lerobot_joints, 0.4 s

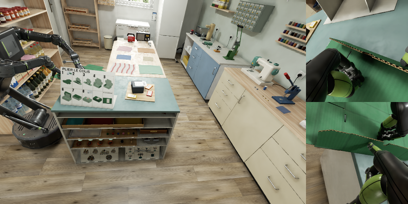R joints 86 44 -99 115 -110 62 -146, 424 -115 918, -19 -17 -97, 73 63 -25, 91, tips 15 -12 123, 24 148 92, 6 40 64, -10 38 59, -21 37 54. L joints 81 17 -100 67 87 -37 0, 593 -9 877, 1 0 -100, -62 79 -1, 0, tips 13 -46 122, 21 -49 125, 5 -49 125, -13 -51 121, -27 -53 109. Torso joints 443. Base. Camera 1001 -1382 1701, 21 75 -63, 98 -17 12
{"right_j1.pos": 86.5, "right_j2.pos": 44.3, "right_j3.pos": -99.0, "right_j4.pos": 114.6, "right_j5.pos": -109.9, "right_j6.pos": 61.7, "right_j7.pos": -145.5, "right_grip.pos": 95, "right_thumb_x.pos": 15.0, "right_thumb_y.pos": -12.3, "right_thumb_z.pos": 123.0, "right_index_x.pos": 23.8, "right_index_y.pos": 147.6, "right_index_z.pos": 91.7, "right_middle_x.pos": 5.6, "right_middle_y.pos": 40.4, "right_middle_z.pos": 64.3, "right_ring_x.pos": -10.0, "right_ring_y.pos": 37.8, "right_ring_z.pos": 58.7, "right_little_x.pos": -21.1, "right_little_y.pos": 37.5, "right_little_z.pos": 54.4, "left_j1.pos": 80.9, "left_j2.pos": 16.8, "left_j3.pos": -100.1, "left_j4.pos": 67.1, "left_j5.pos": 86.6, "left_j6.pos": -37.3, "left_j7.pos": -0.4, "left_grip.pos": 0, "left_thumb_x.pos": 13.2, "left_thumb_y.pos": -45.7, "left_thumb_z.pos": 122.4, "left_index_x.pos": 20.9, "left_index_y.pos": -48.8, "left_index_z.pos": 124.8, "left_middle_x.pos": 4.8, "left_middle_y.pos": -49.3, "left_middle_z.pos": 124.7, "left_ring_x.pos": -12.9, "left_ring_y.pos": -51.3, "left_ring_z.pos": 121.2, "left_little_x.pos": -27.2, "left_little_y.pos": -53.0, "left_little_z.pos": 109.4, "t1.pos": 443.1, "forward.pos": 0.0, "left.pos": 0.0, "turn_left.pos": 0.0}

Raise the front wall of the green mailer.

{"right_j1.pos": 85.7, "right_j2.pos": 50.1, "right_j3.pos": -99.8, "right_j4.pos": 124.1, "right_j5.pos": -113.8, "right_j6.pos": 63.4, "right_j7.pos": -139.8, "right_grip.pos": 96, "right_thumb_x.pos": 14.9, "right_thumb_y.pos": -11.9, "right_thumb_z.pos": 123.1, "right_index_x.pos": 31.1, "right_index_y.pos": 149.7, "right_index_z.pos": 88.4, "right_middle_x.pos": 5.6, "right_middle_y.pos": 40.5, "right_middle_z.pos": 64.3, "right_ring_x.pos": -10.2, "right_ring_y.pos": 37.8, "right_ring_z.pos": 58.8, "right_little_x.pos": -20.6, "right_little_y.pos": 37.6, "right_little_z.pos": 54.3, "left_j1.pos": 80.3, "left_j2.pos": 16.5, "left_j3.pos": -100.4, "left_j4.pos": 66.5, "left_j5.pos": 86.4, "left_j6.pos": -37.2, "left_j7.pos": -0.6, "left_grip.pos": 1, "left_thumb_x.pos": 19.3, "left_thumb_y.pos": -72.3, "left_thumb_z.pos": 107.9, "left_index_x.pos": 19.2, "left_index_y.pos": -32.8, "left_index_z.pos": 116.9, "left_middle_x.pos": 4.9, "left_middle_y.pos": -41.6, "left_middle_z.pos": 120.8, "left_ring_x.pos": -12.9, "left_ring_y.pos": -51.6, "left_ring_z.pos": 121.6, "left_little_x.pos": -27.9, "left_little_y.pos": -53.4, "left_little_z.pos": 109.3, "t1.pos": 442.9, "forward.pos": 0.0, "left.pos": 0.0, "turn_left.pos": 0.0}
